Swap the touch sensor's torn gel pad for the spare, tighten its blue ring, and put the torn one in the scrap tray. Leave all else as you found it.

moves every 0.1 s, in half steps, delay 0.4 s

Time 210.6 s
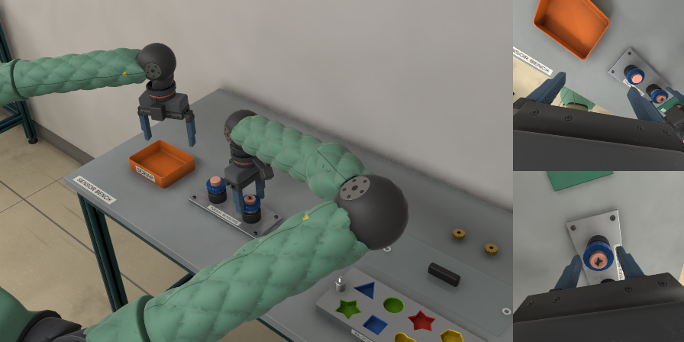C537 R483750543500600500425500434062e534663432 L434722574500600500595500469110e309684576

R497496499500612500500
R499496498500612500500
R497496499500610500500
R497496499499612498500
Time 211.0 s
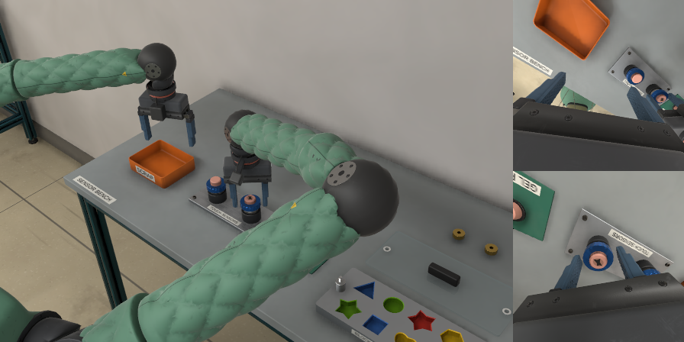C537 R483750543500600500400500501062e530656432 L434722574500600500595500469110e309684576

R497496499499610498500
R497496499500610500500e464462522
R499496498502592499500e495500513
R499496498500568500500e527538508
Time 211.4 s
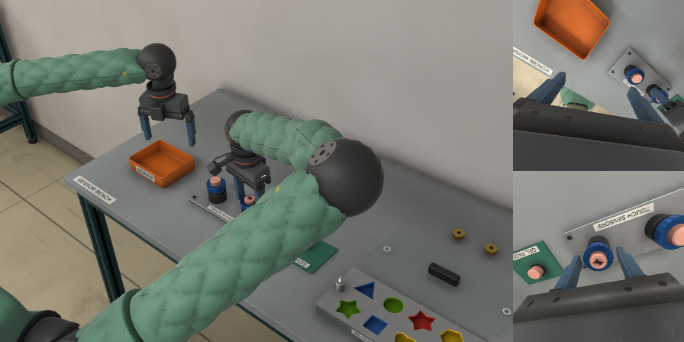C537 R483750543499600500442500581062e524647433 L434722574500600500595500469110e309684576

R499498498500536500500e528538510
R499498498500514500500
hold
R495496498500500500473
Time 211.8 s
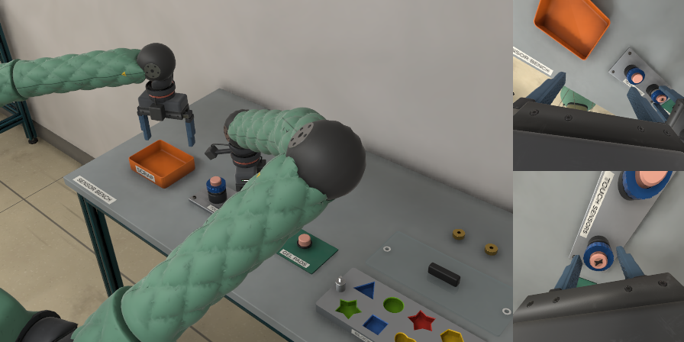C537 R483750543500600500510500599062e518639434 L434722574500600500595500469110e309684576

hold
hold
hold
hold
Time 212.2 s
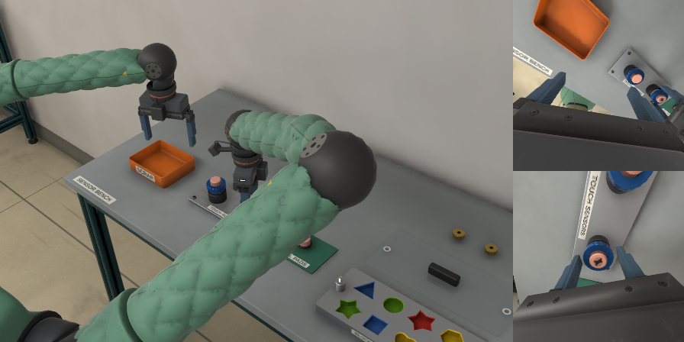C537 R483750543500600500522500598062e521643433 L435722574500600500595500469110e309684576

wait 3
R499496498500464500500
R499496498500426500500
R499496498502404499500
R499496498502394499500
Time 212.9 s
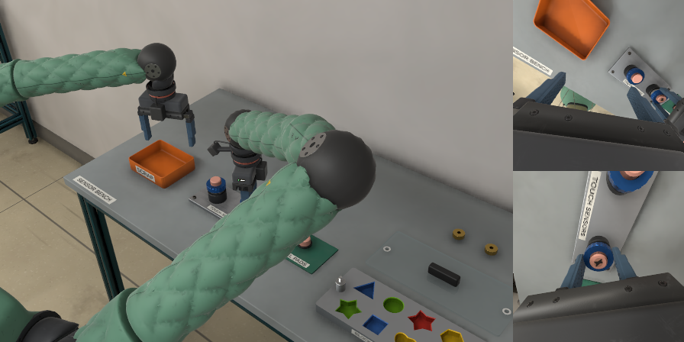C537 R483750543499600500522500598048e521643433 L434722574500600500595500469110e309684576

R499496498500390500500
R499494498500388500500
R497494499502388499500e526548511
R498494501500388500500
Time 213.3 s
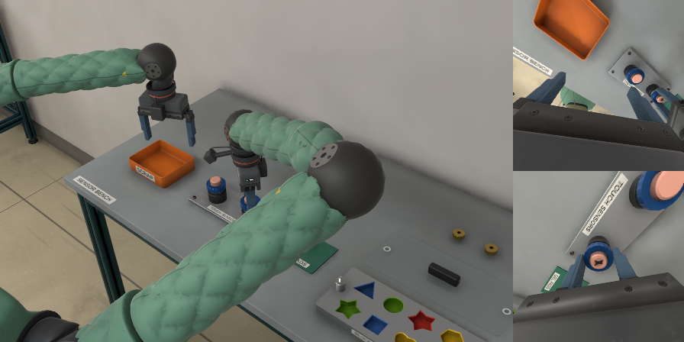C537 R483750543500600500476500597048e526649432 L434722574500600500595500469110e309684576

R497494499500388500500
R498494501503388501500
R497494499500390500500e518538512
R497494499500388500500
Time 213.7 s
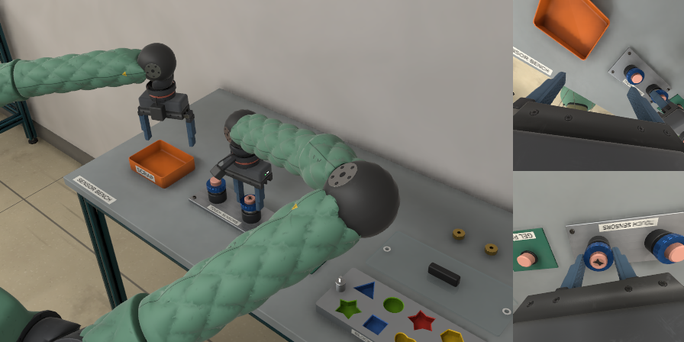C537 R483750543500600500413500550048e531658432 L434722574500600500595500469110e309684576

R496492500501390502500
R496492500501388502500e512532512
R496492500500390500500e512532512
R496492500500388500500e512530512
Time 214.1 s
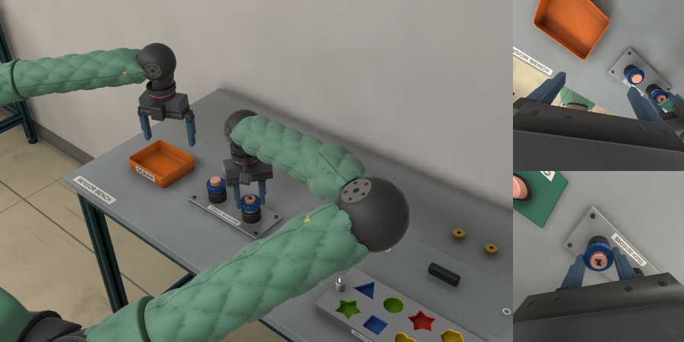C537 R483750543500600500405500469048e535665432 L434722574500600500595500469110e309684576

R496492500501390502500e509526511
R495492498500386500500e507524512
R495490498500388500500e507524512
R495490498498388501500e507524512
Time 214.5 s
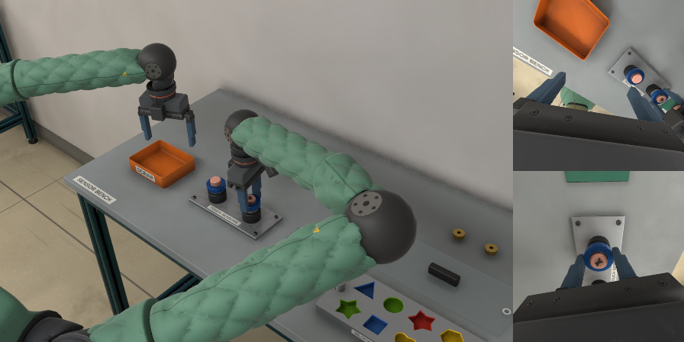C537 R483750543501600500459500409048e538671432 L434722574500600500595500469110e309684576

R495490498498388501500e505520513
R495490498498392501500e504514514
R495490498500406500500e494488511
R497490497500426500500e491482510
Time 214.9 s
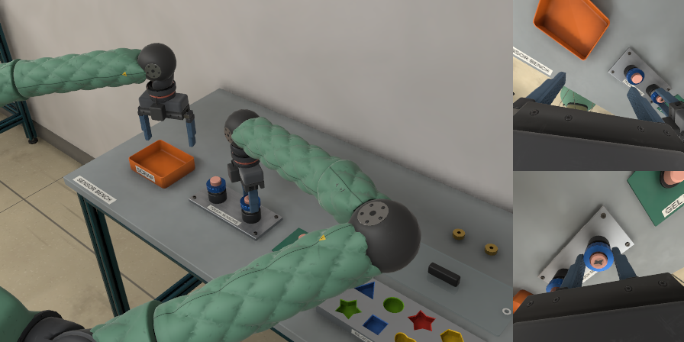C537 R483750543500600500529500404048e540676432 L434722574500600500595500469110e309684576

R497490497500450500500e496498512
R497498499500470500500e499506513
R497500499500484500500
hold
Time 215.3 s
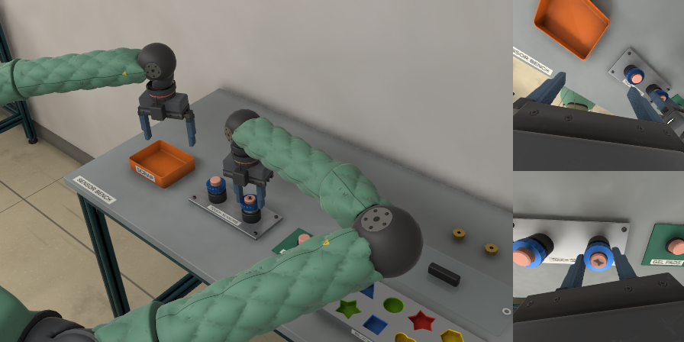C537 R483750544500600500589500455048e541678432 L434722574500600500595500469110e309684576

hold
hold
R499494498
R499490498
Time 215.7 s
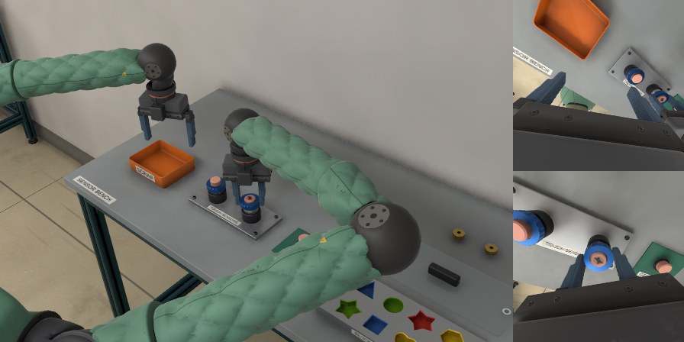C537 R483749543500600500599500488048e540677432 L434722574500600500595500469110e309684576

R497476497
R497462497
R499446498500504500500
R503436497498508501500 L498496496500500500460
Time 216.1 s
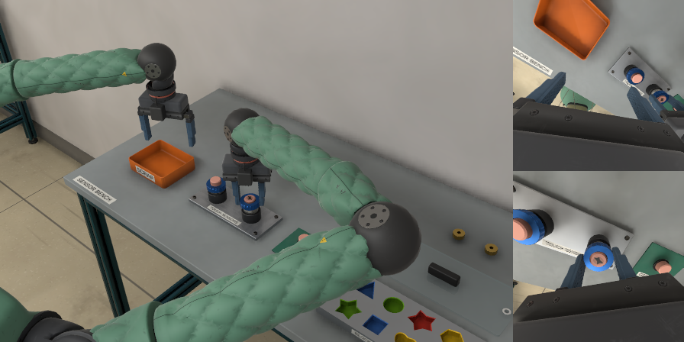C537 R483749543500600500599500488048e540677431 L434722574500600500595500469110e309684576

R525426487500512500500e499492487 L512498488500500500460
R551426477499514498500e508506468 L530502479500500500460
R578450463500514500500 L553506465500500500463
R595476458500514500500 L568508454
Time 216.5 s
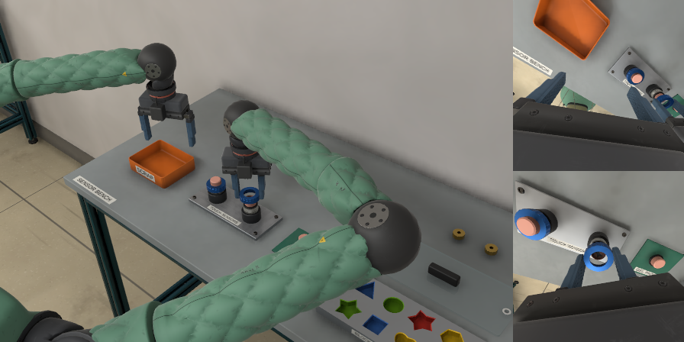C537 R483744543500600501599500487048e540675430 L434722574500600500595500469110e309684576

R603494455500514500500 L577508446
R599496457499514498500 L579508445
R599496457499514498500e515546453 L579508445
R596496456499512498500e514548455 L579510445e593504474
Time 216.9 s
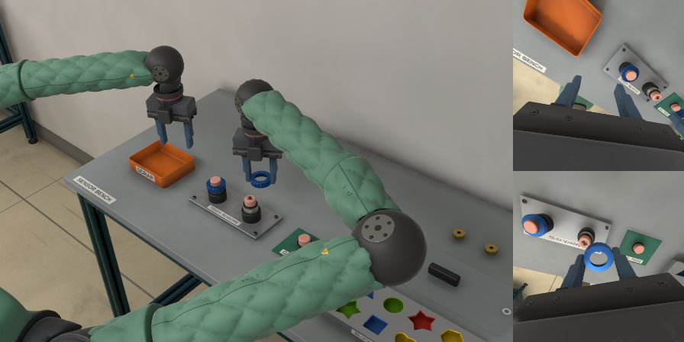C537 R493729539500600500597500477048e541675421 L441723570500600499595500469052e316684575

R601496456499514498500e512548456 L581518445
R601494456499514498500 L579524445
R601496456499512498500 L571534451
R601496456499512498500 L562540457
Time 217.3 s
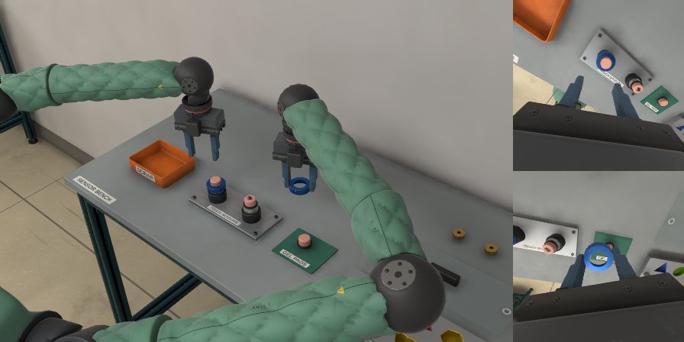C537 R516729530499600500595501468048e545685407 L458725559499600499595500469052e333684572

R597496457499514498500 L543532469
R598496455499514498500 L528524478
R596494456499512498500e504532483 L511510491
R590494461500512500500
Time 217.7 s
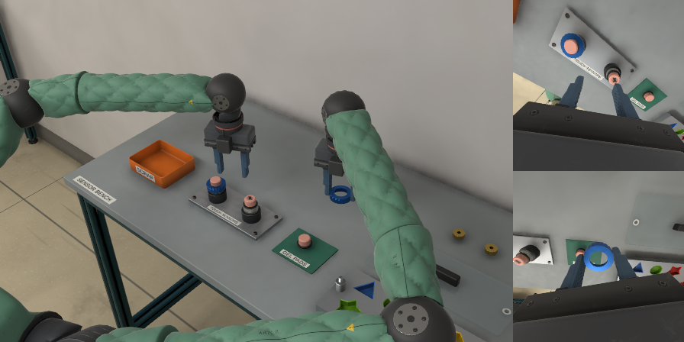C537 R538729520499600500591501458048e547695396 L476732548499600500595501469052e351686566

R568496470500510500500
R544494480501506497500
R521494489
R505496496
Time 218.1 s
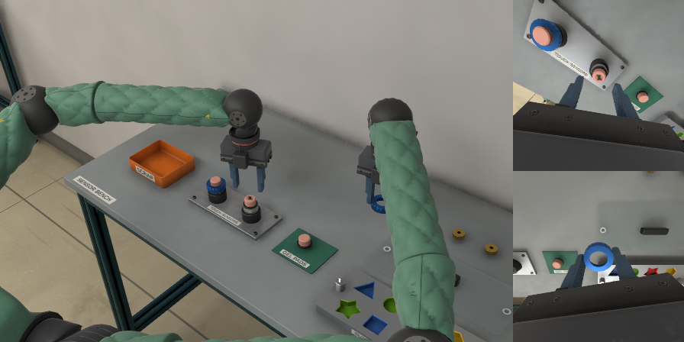C537 R560729511500600500587500450048e548703389 L483737543499600499595500469052e358689564

hold
hold
hold
hold
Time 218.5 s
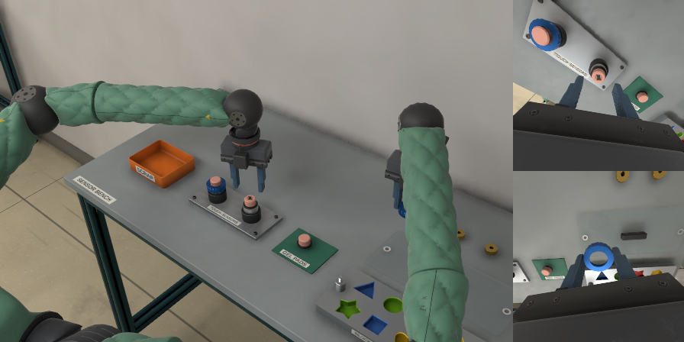C537 R571729506500600500584500445048e548706386 L483737543500600500595500469052e358689564

L497496497
R496494500 L494494496
hold
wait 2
L499510498
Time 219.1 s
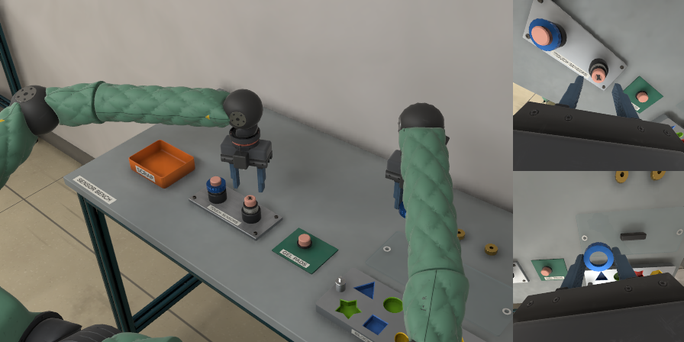C537 R571729506500600500584500445048e548706386 L483737543500600499595500469052e358689564

L499522498
L497534499
L498538501
L499536498
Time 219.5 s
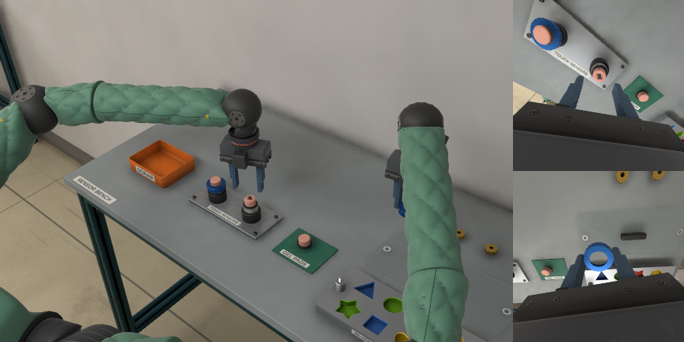C537 R571728507500600500584500445048e548705386 L483737543500600499595500469052e357688564

L499526498
L497512499
hold
hold
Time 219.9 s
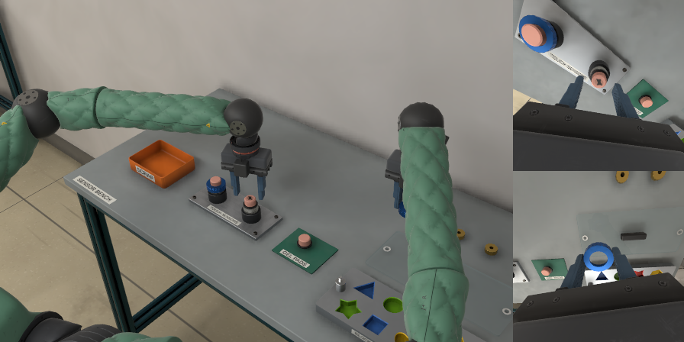C537 R571728507500600500584500445048e548706386 L483744543500600499595500469052e358692565

L497498497502500499472
hold
L497496499500500500500
hold
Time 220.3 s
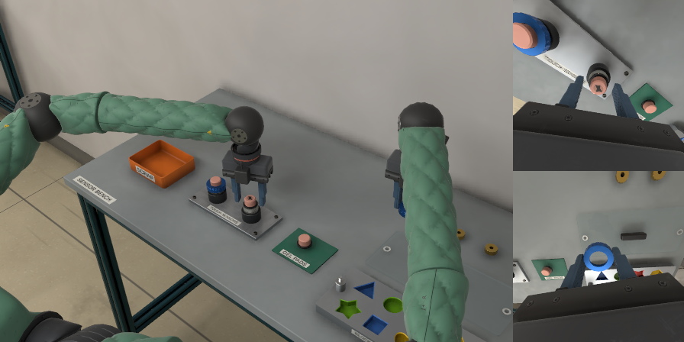C537 R571728507500600500584500445048e548706386 L483748543500600500595500469052e358694565

hold
hold
hold
hold
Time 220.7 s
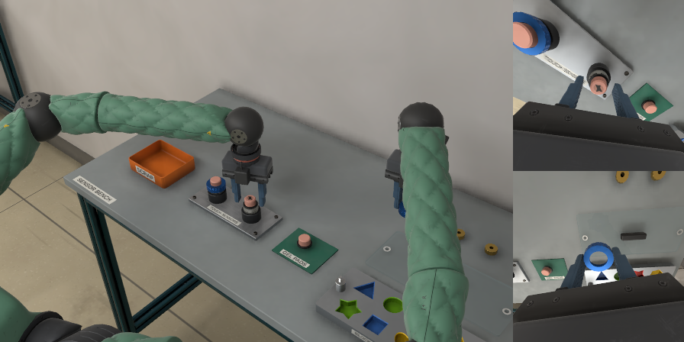C537 R571728507500600500584500445048e548706386 L483748543500600500595500469052e358694565

L497496499500500500497
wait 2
L497480499
L497460499
L493436503
L483424511
L459434532
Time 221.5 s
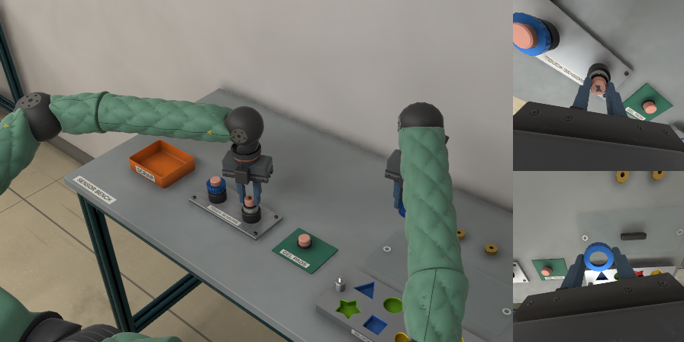C537 R571728507500600500584500445048e548706386 L483748543500600500595500469026e358694565

L436454555e449484517
L423476569
L420490568
L422498567
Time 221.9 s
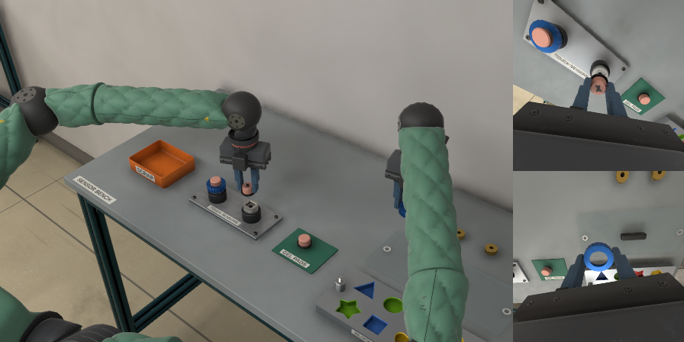C537 R571729507500600500584500445048e548706386 L482739544500600500595500469026e356689565

L421498570
L421498570
L420496568
L420496568
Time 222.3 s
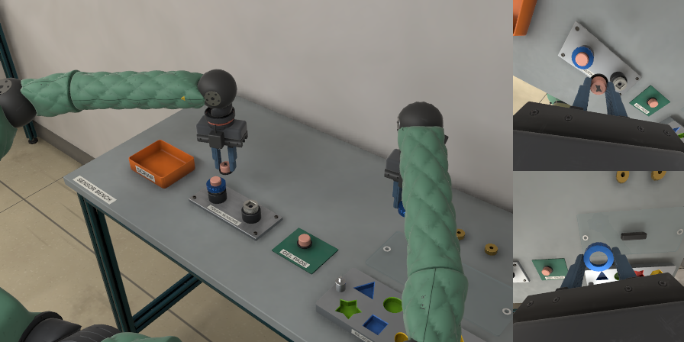C537 R571728507500600500584500445048e548706386 L469731556500600500595500469026e341686570

L422496567e440510512
L420498568e439510510
L420498568e443514509
L419500571e440518508
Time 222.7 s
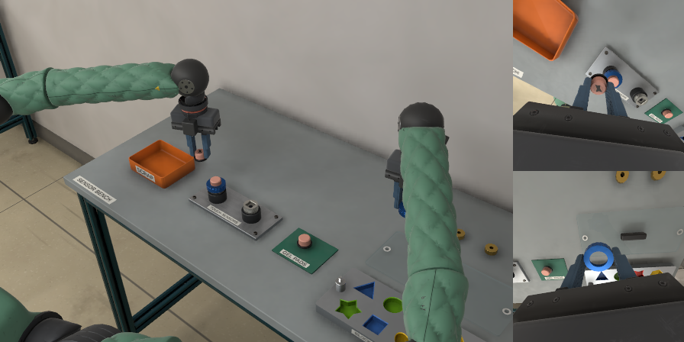C537 R571728507500600500584500445048e548706386 L453731571500600500595500469026e324689575

L426506566e448520506
L438530554e457528507
L453552539
L474552520
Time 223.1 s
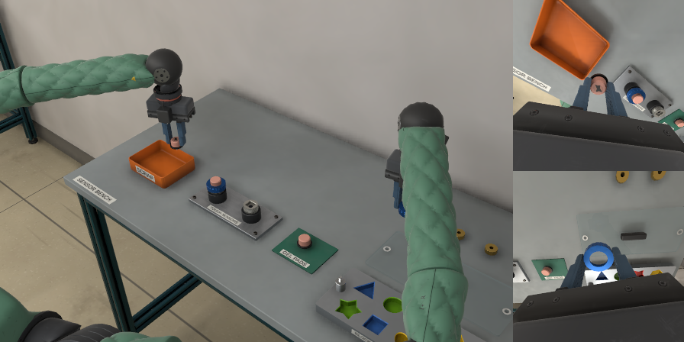C537 R571728507500600500584500445048e548706386 L434731588500600500595500469026e307690577

L490540506
L497520499
hold
hold
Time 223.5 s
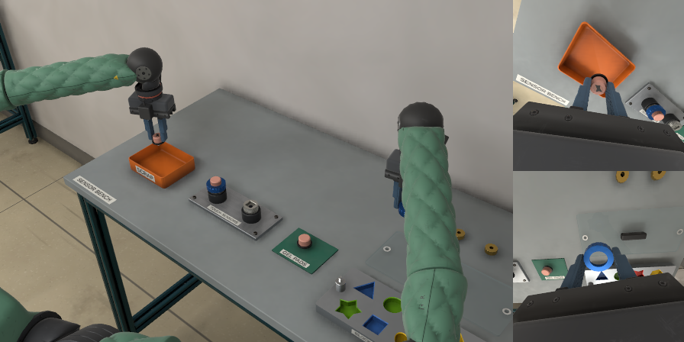C537 R571728507500600500584500445048e548706386 L421736599500600500595500469026e296695579

hold
L497516499
L497536499
L497552499
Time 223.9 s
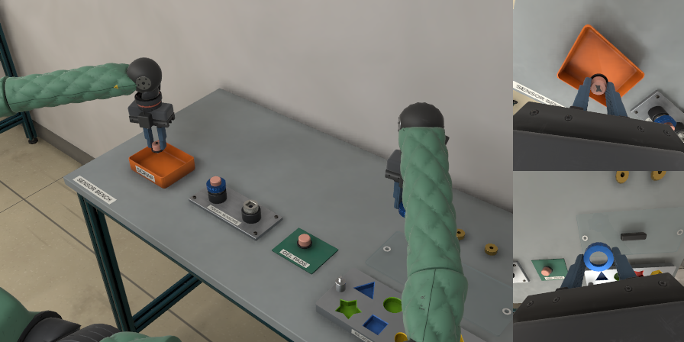C537 R571729507500600500584500445048e548706386 L419744601500600500595500469026e294698579

L497554499
L497546499
L497530499500500500526
L497514497
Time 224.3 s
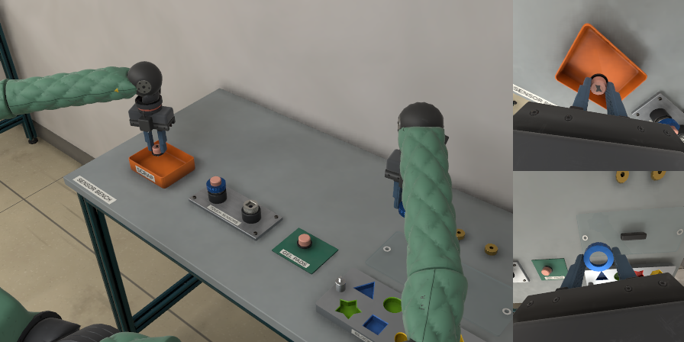C537 R571728507500600500584500445048e548706386 L419746601500600500595500469026e294700580

hold
hold
hold
hold
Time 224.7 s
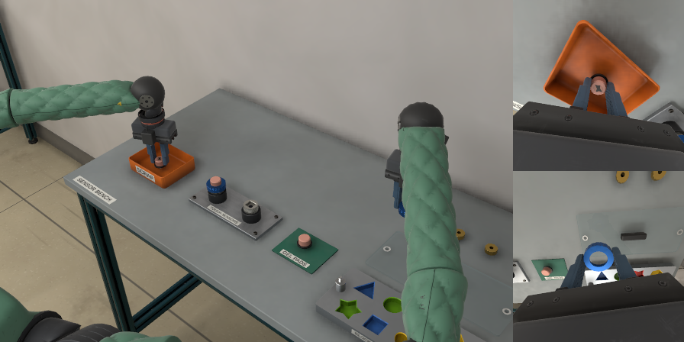C537 R571728507500600500584500445048e548706386 L419758601500600500595500469026e294705580

L499476498
L499450498e514476496
L501422497
L505404491
L527410471
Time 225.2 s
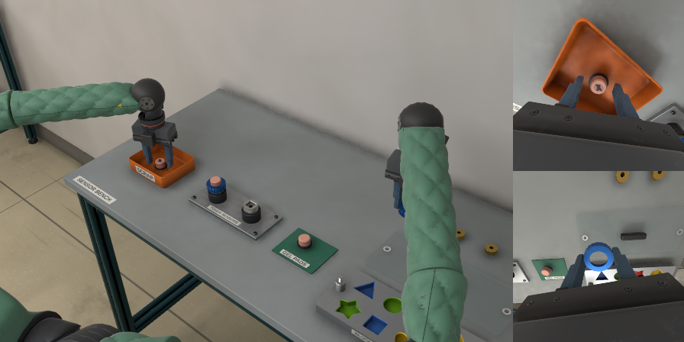C537 R571728507500600500584500445048e548706386 L419759601499600500595500469052e294705581

L551430451
L572462433
L582484427e588488494
L583496424e589492491
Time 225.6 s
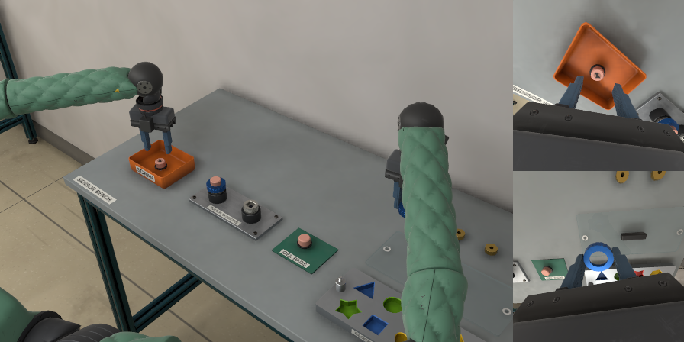C537 R571728506500600500584500445048e548706386 L420744600500600500595500469052e295698579

L581496425e595496489
L584496422e596502486
L583496424e594500482
L586498421e599500478
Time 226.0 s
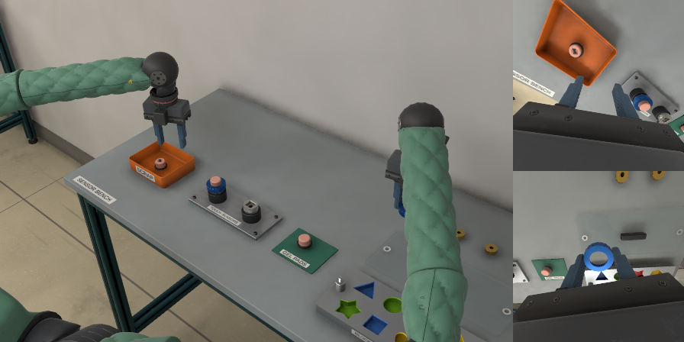C537 R571729507500600500584500445048e548706386 L435735587499600500595501469052e309692578

L581496425e598502475
L582496422e602504470
L584498422e601506467
L585496423e603504461
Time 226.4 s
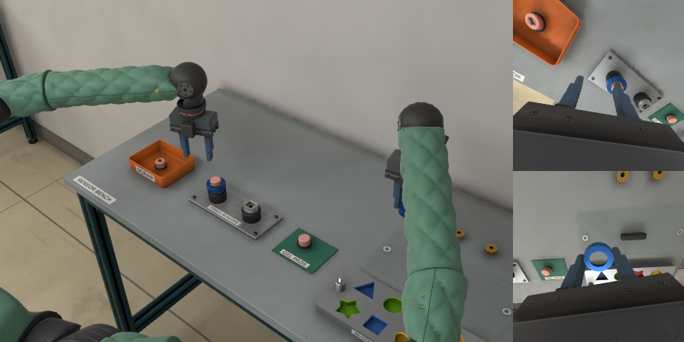C537 R571728507500600500584500445048e548706386 L453735571499600500595501469052e327689575

L581496425e602506458
L581496425e597504453
L583496424
L581496425501500497500
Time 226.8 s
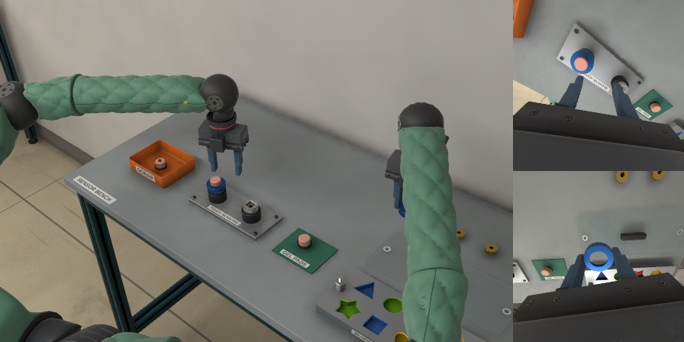C537 R571728507500600500584500445048e548706386 L472735555499600500595501469052e346688569

L582500422
L583506424
L578518428
L560546442
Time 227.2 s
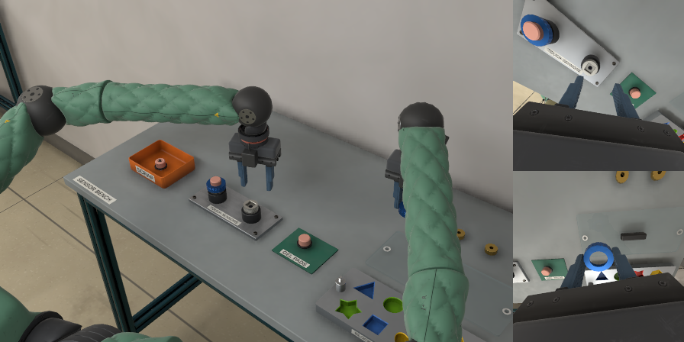C537 R571728507500600500584500445048e548705386 L490735539499600500595501469052e365687559

L538568462
R496496500 L516564482
L504548494
L498526496
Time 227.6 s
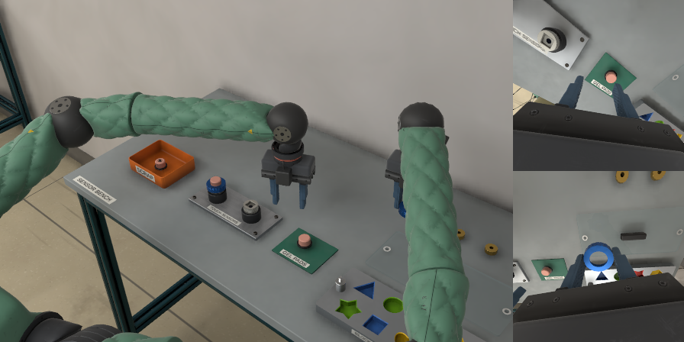C537 R571728506500600500584500445048e548705386 L509737523499600500595500469052e384689547

hold
hold
hold
L497512499
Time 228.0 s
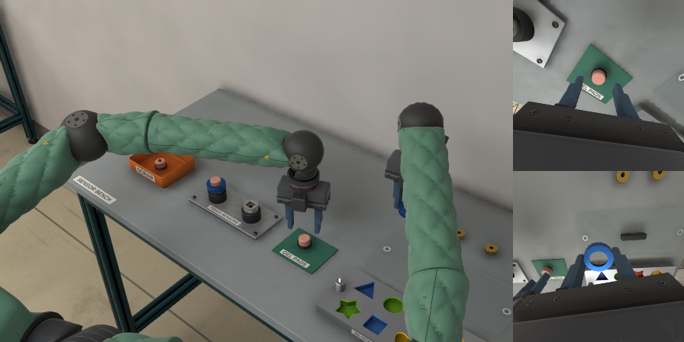C537 R571729507500600500584500446048e548705386 L514750518500600500595500469052e390696544

L497526499
L497532497
L497526497
L497514499
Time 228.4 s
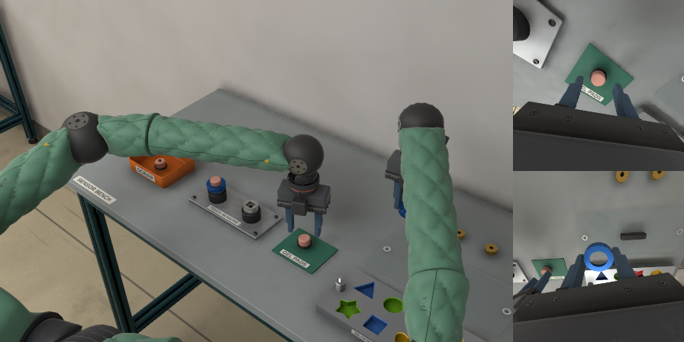C537 R571729506500600500584500445048e548705386 L515751518500600500595500469052e390696545

L497502499
hold
L497496499500500500471
hold
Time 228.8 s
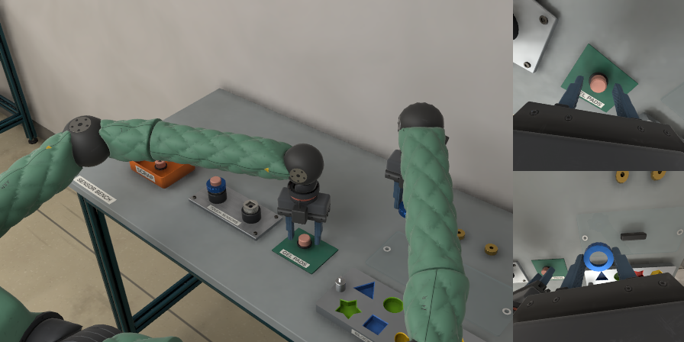C537 R571729507500600500584500445048e548705386 L514758518500600500595500469052e390700545

hold
hold
hold
hold
